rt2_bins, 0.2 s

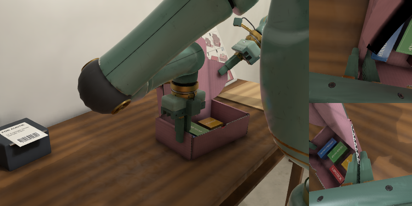R 446 -42 165, 26 71 -65, 89 -44 -13, 2. L 311 192 56, 1 0 -100, 17 -99 0, 9. Base. Camera -317 619 463, 81 -44 -38, -48 -88 0

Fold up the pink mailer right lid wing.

0 125 129 128 125 128 110 255 128 128 127 128 128 128 255 128 128 128
